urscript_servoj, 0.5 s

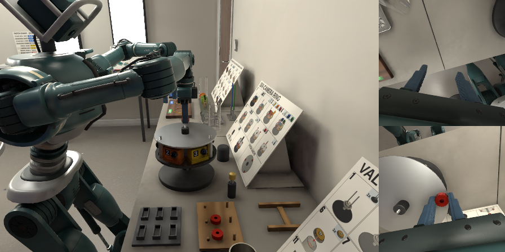R joints 101 -3 -92 79 -79 89 -98, 416 99 185, 0 0 -100, 1 100 0, 27. L joints 134 76 -125 124 -77 92 14, 349 330 197, 0 0 -100, -51 -86 0, 62. Torso joints 411. Base. Camera 424 -774 505, 1 93 -37, 100 -2 -2
servoj([1.7589, -0.0459, -1.6115, 1.3833, -1.3758, 1.5582, -1.7054]) # right
rq_move(193) # right
servoj([2.3449, 1.3331, -2.1742, 2.1584, -1.3447, 1.6049, 0.2440]) # left
rq_move(111) # left
set_torso([0.411])
set_base([0.000, 0.000, 0.0000])

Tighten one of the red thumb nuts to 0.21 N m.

servoj([1.8169, -0.0494, -1.6809, 1.3842, -1.3050, 1.4985, -0.5857]) # right
rq_move(215) # right
set_base([0.000, 0.000, 0.0001])
